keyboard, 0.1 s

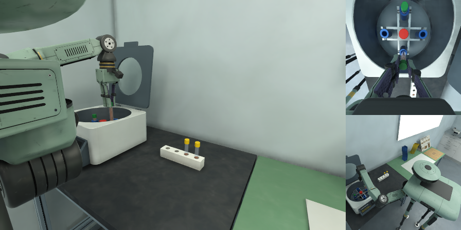R -278 164 755, 0 100 0, 54 0 84, 18. Base. Camera 385, 1 27 96, 100 -2 0

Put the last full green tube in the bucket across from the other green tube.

> d1 f2 s1 x18
